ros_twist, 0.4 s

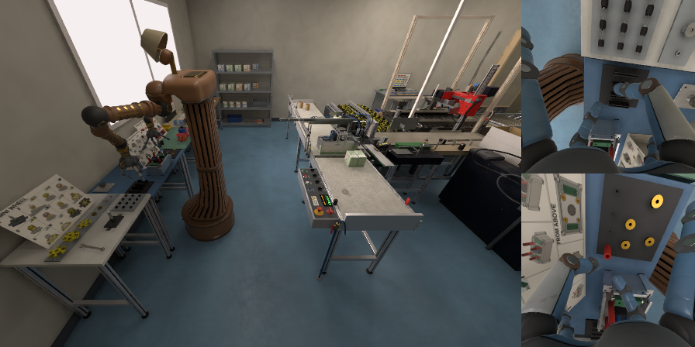R 483 -223 151, -1 1 -100, -81 59 1, 32, tips 0 -25 179, 146 0 158, 0 26 179, -145 0 159. L 385 386 196, 0 0 -100, 61 79 0, 37, tips 0 28 178, 146 0 158, 0 -28 179, -146 0 157. Base. Camera -601 1650 1101, -1 -82 -58, -100 1 0

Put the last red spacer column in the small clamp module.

right_twist: {linear: {x: 0.002, y: 0.000, z: -0.097}, angular: {x: 0.00, y: 0.00, z: 0.01}}
right_gripper: {position: 0.031}
right_thumb: {thumb_x: 0.000, thumb_y: 0.000, thumb_z: 0.000}
right_index: {index_x: 0.000, index_y: 0.000, index_z: 0.000}
right_middle: {middle_x: 0.000, middle_y: 0.000, middle_z: 0.000}
right_ring: {ring_x: -0.003, ring_y: 0.000, ring_z: -0.003}
left_twist: {linear: {x: 0.001, y: 0.001, z: -0.001}, angular: {x: 0.00, y: 0.00, z: 0.00}}
left_gripper: {position: 0.037}
left_thumb: {thumb_x: 0.000, thumb_y: 0.000, thumb_z: 0.000}
left_index: {index_x: 0.000, index_y: 0.000, index_z: 0.000}
left_middle: {middle_x: 0.000, middle_y: 0.000, middle_z: 0.000}
left_ring: {ring_x: 0.000, ring_y: 0.000, ring_z: 0.000}
cmd_vel: {linear: {x: 0.000, y: 0.000}, angular: {z: 0.000}}
